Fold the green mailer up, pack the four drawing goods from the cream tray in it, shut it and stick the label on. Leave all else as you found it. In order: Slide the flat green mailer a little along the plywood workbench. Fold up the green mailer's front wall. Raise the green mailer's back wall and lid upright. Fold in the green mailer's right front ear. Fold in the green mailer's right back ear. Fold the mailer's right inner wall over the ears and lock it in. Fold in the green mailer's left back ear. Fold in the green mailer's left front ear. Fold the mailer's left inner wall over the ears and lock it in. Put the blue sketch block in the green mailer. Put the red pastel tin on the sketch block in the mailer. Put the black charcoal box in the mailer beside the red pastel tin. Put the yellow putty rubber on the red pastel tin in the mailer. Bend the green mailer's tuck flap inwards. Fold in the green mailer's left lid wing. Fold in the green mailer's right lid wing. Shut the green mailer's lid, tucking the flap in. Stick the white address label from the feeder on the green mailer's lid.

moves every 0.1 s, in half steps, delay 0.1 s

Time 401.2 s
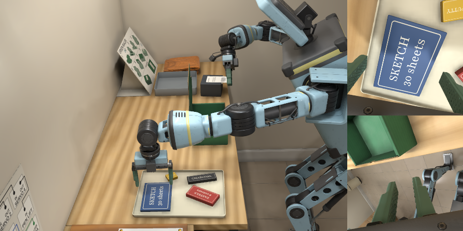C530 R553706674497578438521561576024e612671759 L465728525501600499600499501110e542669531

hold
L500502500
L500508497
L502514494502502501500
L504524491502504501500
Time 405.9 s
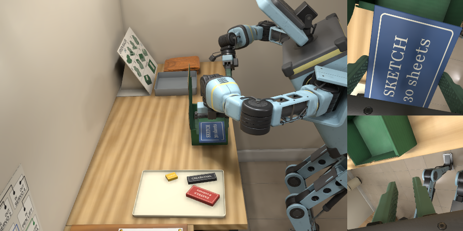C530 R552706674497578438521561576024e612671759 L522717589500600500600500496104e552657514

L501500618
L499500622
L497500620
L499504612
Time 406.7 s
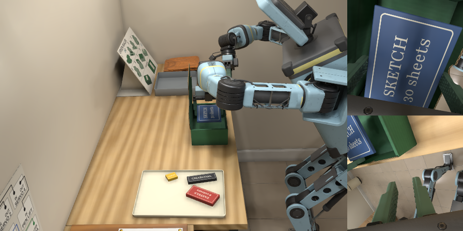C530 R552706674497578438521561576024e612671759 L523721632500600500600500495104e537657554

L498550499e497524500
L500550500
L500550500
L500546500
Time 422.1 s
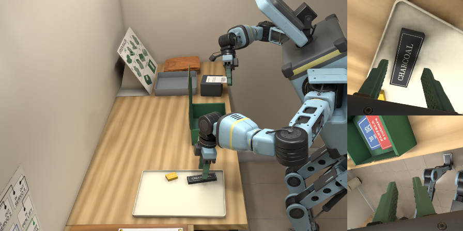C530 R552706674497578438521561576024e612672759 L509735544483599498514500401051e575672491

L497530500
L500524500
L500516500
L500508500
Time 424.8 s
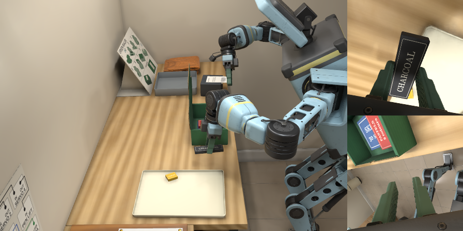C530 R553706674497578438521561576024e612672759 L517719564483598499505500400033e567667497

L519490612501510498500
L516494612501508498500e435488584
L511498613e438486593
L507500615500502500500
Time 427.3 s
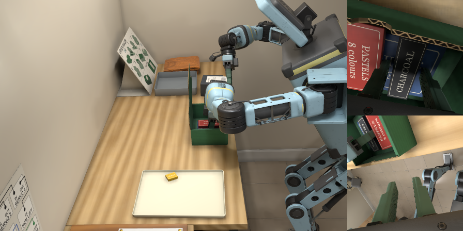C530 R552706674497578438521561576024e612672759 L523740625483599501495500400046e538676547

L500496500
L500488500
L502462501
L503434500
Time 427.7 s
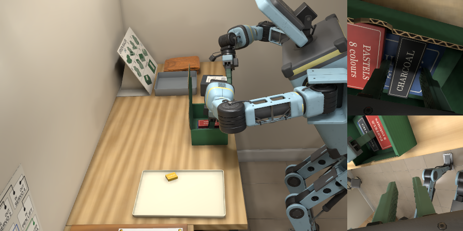C530 R552706674497578438521561576024e612672759 L523739625483599501495500400046e538675547

L505412496
L507410488
L502436454500494500500
L498470416498488499500
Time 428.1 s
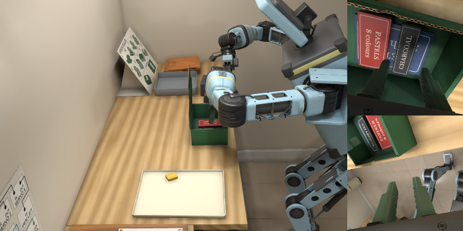C530 R553706674497578438521561576024e612672759 L524722624483599501495501400046e538667545

L495488394498486499500e530488403
L494494388500486500500
L494496388500486500500
L495498389498484499500
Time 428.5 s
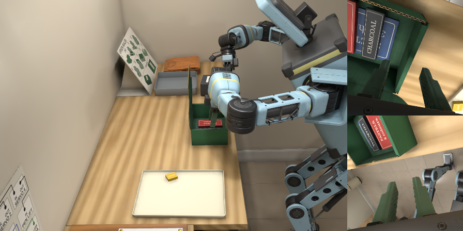C530 R552706674497578438521561576024e612672759 L523717603483598500505501400046e544665526

L489496392498484499500
L478500396500484500500
L455506409500484500500
L432510424498482499500
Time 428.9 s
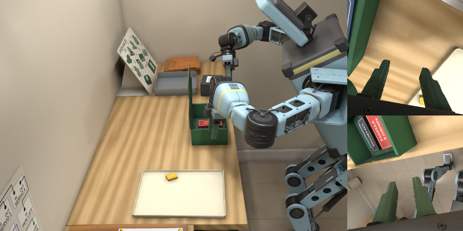C530 R553706674497578438521561576024e612672759 L521716579483599498516501401046e557666507

L415514434498482499500e510500487
Re500500500 L408516436500482500500
L407514438499480502500e495504506
L406514439499480502500
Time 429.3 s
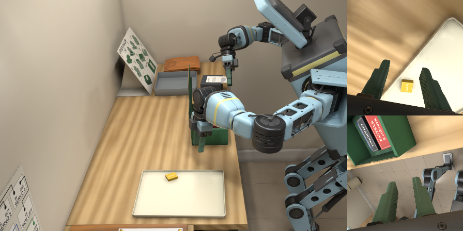C530 R553707674497578438521561576024e612673759 L504720563485599495529500404046e560667503

L415530444498482499500
L425528454499486502500
L455530474500492503500
L484530491
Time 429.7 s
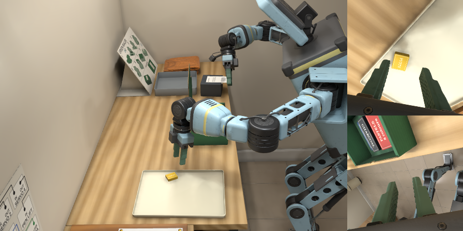C530 R552706674497578438521561576024e612671759 L486724550486599493542499409046e556669507

L499520502
hold
hold
hold
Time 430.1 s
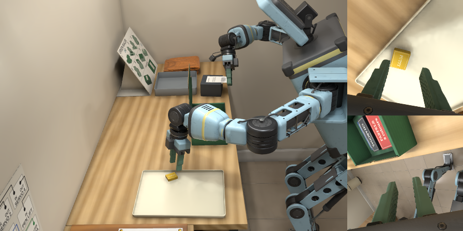C530 R553706674497578438521561576024e612671759 L484728549485599493543500410046e556671508

L496508499500500500503
L490514497500502500500
L484522495500504500500
L480528497499506502500
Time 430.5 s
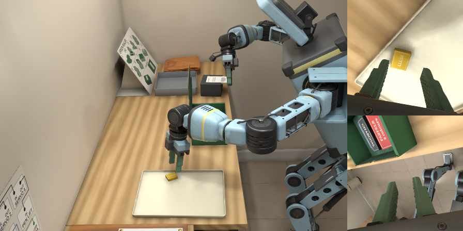C530 R553706674497578438521561576024e612671759 L483730549485599493542500409049e555671508

L480530497
L485530496500504500500
L491532498
L496530499
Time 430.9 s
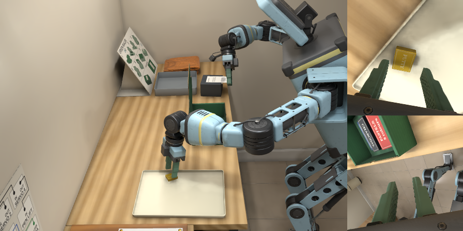C530 R552706674497578438521561576024e612671759 L479736548484599493539499408049e554674511

L500524500
L500516500
hold
hold
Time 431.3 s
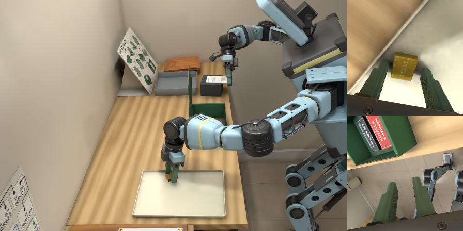C530 R552706674497578438521561576024e612671759 L479742548484599493539500408049e553676511

hold
L500500500500500500460
L500500500500500500460
L500500500500500500460
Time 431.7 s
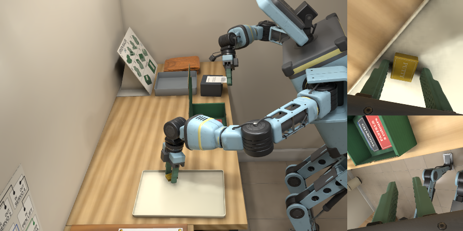C530 R552706674497578438521561576024e612671759 L479742548484599493539500408041e553676511

hold
hold
hold
L501484498
L504466501
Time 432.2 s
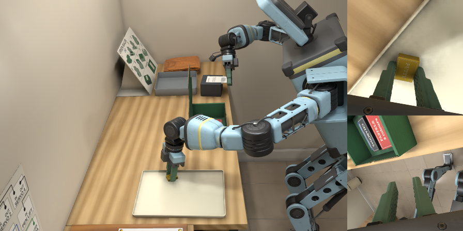C530 R552706674497578438521561576024e612671759 L479742548484599493539500408028e553676511

L520448507500504500500
L540442517500508500500
L568442529500512500500
L594446538500516500500
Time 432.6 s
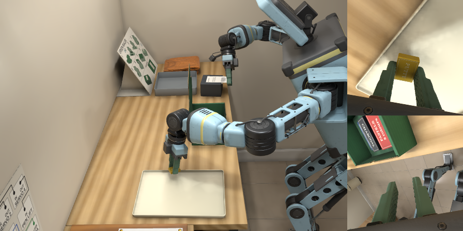C530 R552706674497578438521561576024e612671759 L483732550484598493536500407028e556672508

L602450544500518500500
L600456550500520497500e522480477
L589466569500522497500e502482497
L575478586501524498500e482488517
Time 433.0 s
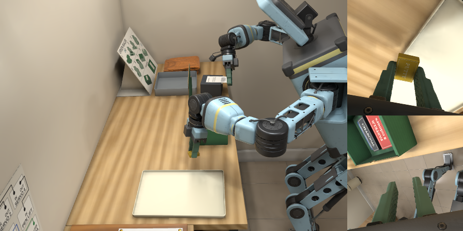C530 R553706674497578438521561576024e612671759 L503721559482598496523500403028e562668501

L569486599500526497500
L561486606498524499500
L546492609500520500500
L531498613501514498500
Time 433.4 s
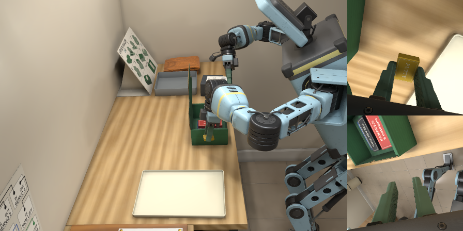C530 R553706674497578438521561576024e612672759 L518717580482598498506499400028e556666508

L517500618501508498500
L509500622500504500500e447494608
L505502624502504501500e456492612
L503502622
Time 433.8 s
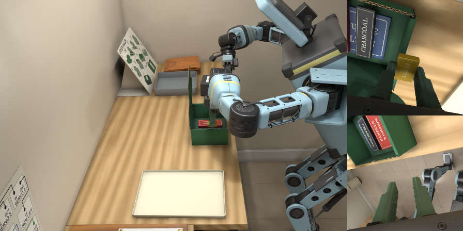C530 R552706674497578438521561576024e612672759 L523716606483599500498499400028e543666529

L505504621500502500500
L504506618500504500500
L503520592
L502540561
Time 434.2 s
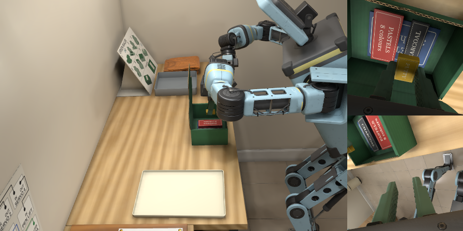C530 R552706674497578438521561576024e612671759 L524717632483599500496499400028e537665554

L500560527
L498572506
L498562499
L500546500
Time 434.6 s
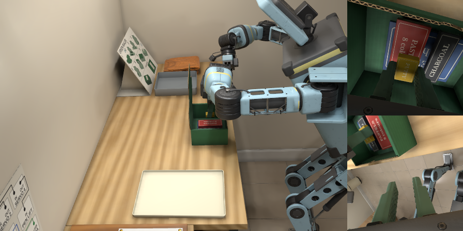C530 R552706674497578438521561576024e612671759 L524729640482598500496499400028e536672562

L500528500
L500518500
hold
hold
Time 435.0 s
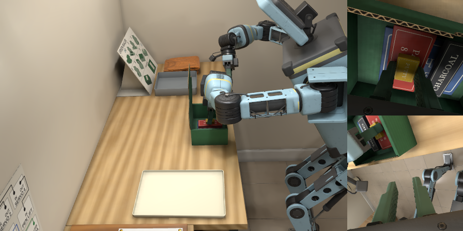C530 R553706674497578438521561576024e612671759 L524736640482598501495500400028e537676562

R500500500500500500506 L500504500500500500515
hold
hold
hold
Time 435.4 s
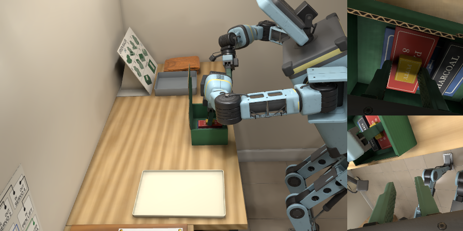C530 R553706674497578438521561576030e612671759 L524737640482598501495500400043e537676562

L500500497
L500496497
L500486500
L503456500
L507426498500498500500
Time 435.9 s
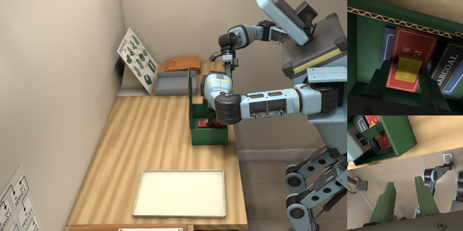C530 R553706674497578438521561576030e612671759 L524735640482598501496500400043e537675562

L508414489505488496500
L507414478513472492500e500460463
L504426458525450484500
L505440444536430479500
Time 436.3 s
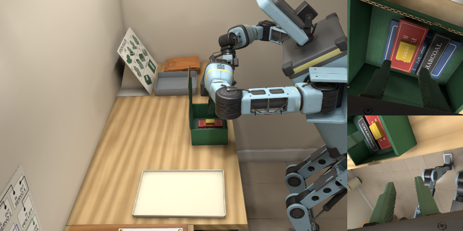C530 R553706674497578438521561576030e612671759 L525718638485599504506505400043e537667558

L504448435539420474500
L501448436539418474500
L500446437539418474500
L498448439538420473500
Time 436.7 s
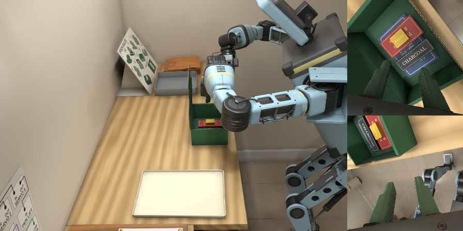C530 R553706674497578438521561576030e612671759 L526706625493596526560525424043e541668535

L497454448533424462500e541502416
L497464460528430449500e534502438
L496472472527438438500e527508458
L497476478526442432500
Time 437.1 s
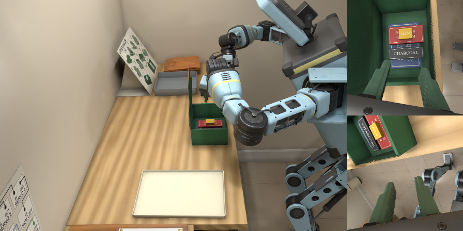C530 R553706674497578438521561576030e612671759 L525695613497588547596515476043e549669517

L496476479525444429500
L496474479525444429500
R498502499503500500500 L494472481525444429500
R495504496506500502500 L492472481525444429500
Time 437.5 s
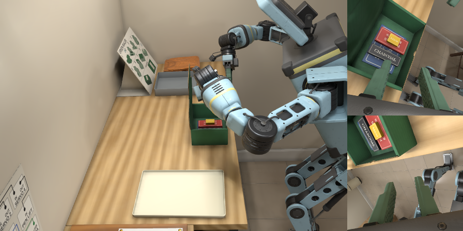C530 R553706674497578438521561576030e612671759 L524690608516573566592465517043e555672509

R487506490514500508500 L489472482524444431500
R481508486520500513500 L487474480524444431500
R476510482525500516500 L486474479525444429500
R474512481527500518500 L484476478524448428500
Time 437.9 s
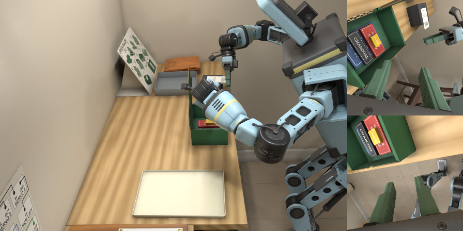C530 R550708672492584446518555582030e608669757 L522684604515549586548421537043e563675500

R474512481530500517500 L482482484517458420500
R473512482530500517500 L480488490512472414500e506498495
R473512482527498518500 L478492493510480410500e495498504
R473510482527498518500 L478492493508484409500
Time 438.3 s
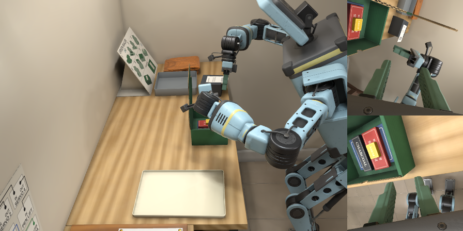C530 R545710668481591464511538592030e599665751 L518680600509529595483406531043e569676495

R473510482530500517500 L478494493508486409500
R473508482530500517500 L476492492508484409500
R474508481527500518500 L473494492509484407500
R474508481527500518500e459478452 L472494494510484410500
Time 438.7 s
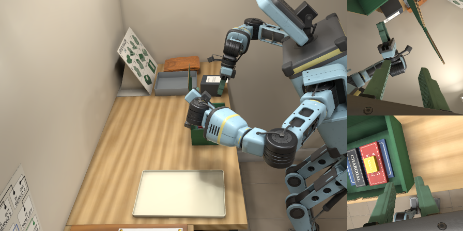C530 R539713664469594484507519598030e589662743 L513679599512514598424438518043e568677497

R478514483525500516500e464480455 L471496498509486417500
R481522486522500514500 L468494506508488429500e492500507
R489540492514500508500 L466496529504492458500
R496556499 L467498548501498486500
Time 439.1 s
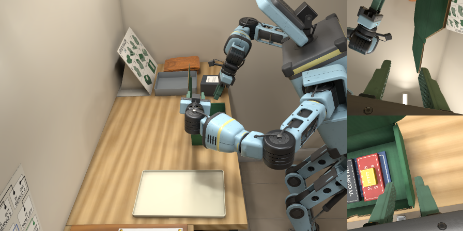C530 R534716660458591501505502600030e582658733 L506678598506501600400494506043e566678498

R500570503 L482502551
R499566502 L494498541
R501554498 L501500526
R503538500 L500500513
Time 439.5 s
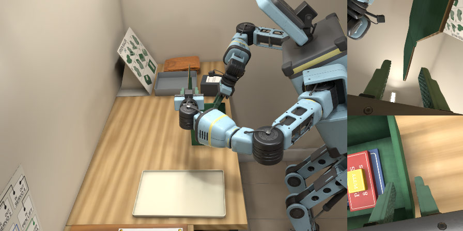C530 R533729660457590503505500600030e580665731 L502677608505500600400500505043e560679504

R500520500
R500506500 L502500501
hold
hold
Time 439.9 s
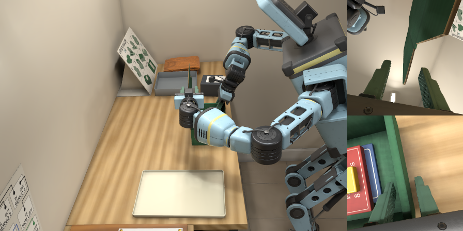C530 R533734660456590503505500600030e579668731 L502677610505500600400500505043e559679505

hold
hold
hold
R499498502
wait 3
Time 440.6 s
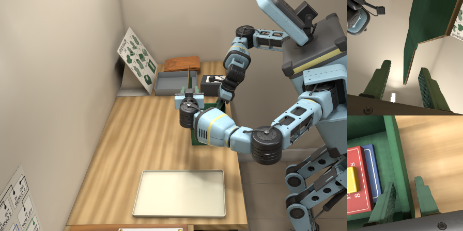C530 R533734660456590503505500600030e579668731 L502677610505500600400500505043e559679505

R500500500500500500470 L500500500500500500460
L500500500500500500460
L500500500500500500460
hold
hold
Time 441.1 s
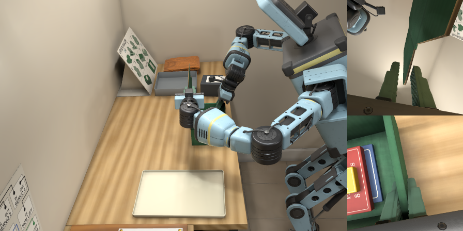C530 R533734660456590503505500600009e579668731 L502677610505500600400500505012e559679505

hold
hold
hold
R500504500 L506500499501500516500
R500506500 L511500498501500536500
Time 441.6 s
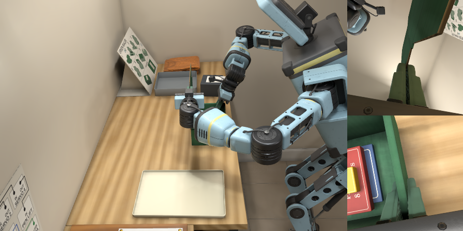C530 R533734660456590503505500600009e579668731 L502677610505500600400499505002e559679505

R500508500 L517502500502498557500
R500510500 L520506500503498572500
L521510498506500579500
L518514499505500581500
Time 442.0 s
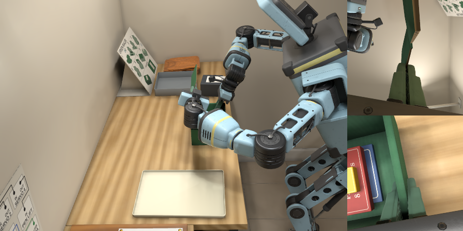C530 R533734660456590503506500600009e579668731 L507678610505500600410456504002e562681503

R500510500500498500500 L516516499503498582500
L516518499503498582500
L511522498505498581500e511518496
L507524500505498581500
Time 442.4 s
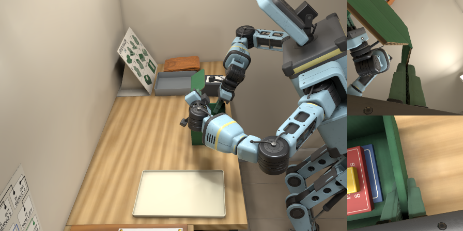C530 R533734660456590502505500600009e579668731 L511682609505500600451413502002e564687502

L504524501505498581500
L502524501505498584500
L496524502505498584500
L492524501505498581500
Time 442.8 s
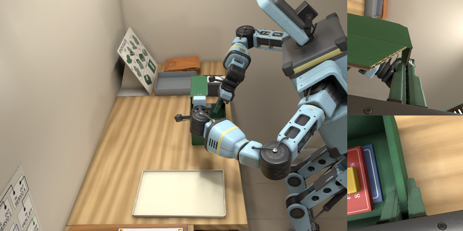C530 R533734660456590502505500600009e579668731 L512687609505500600509400499002e566692502

L489522502506498579500
L486520502507498578500
L487516500505498564500
L490510500503498542500
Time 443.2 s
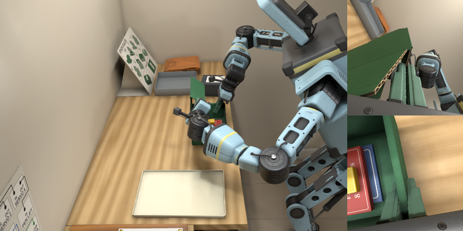C530 R533734660456590502505500600009e580668731 L510692609505500600561421497002e566699505

L494504501503498522500
hold
L499498502502498497500e499492494
L502494501501498486500e499486492
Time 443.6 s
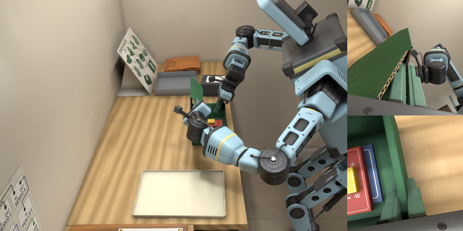C530 R533734660456590502505500600009e580668731 L509693609505501600571430497002e566702507

L506488502499498464500
L510482500497498440500
L510478500497500428500
L507478500497500423500
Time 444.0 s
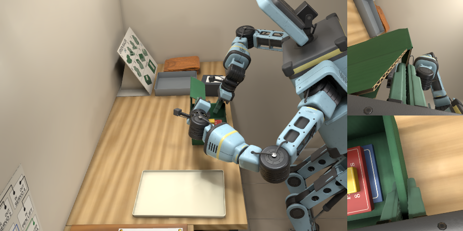C530 R533734660456590502505500600009e580669731 L510690609504501600544410499002e566697504

L506476499496500422500
L503476500496500425500
L500480500497500438500
L499486502498500456500
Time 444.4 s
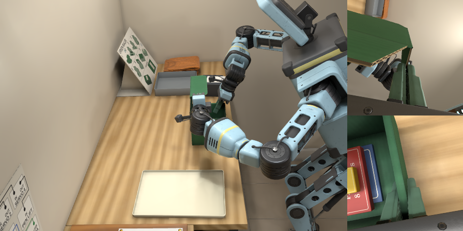C530 R533734660456590502505500600009e580668731 L511685609504500600489401501002e566691502

L499492502500502477500
hold
hold
L500500500502500501512
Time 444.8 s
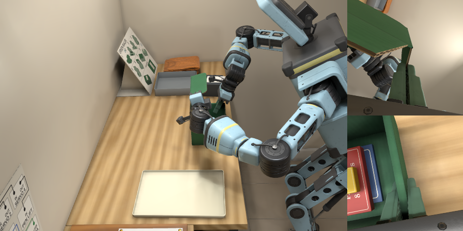C530 R533734660456590502505500600009e579668731 L511684609504500600474404501002e565689501

hold
hold
hold
hold
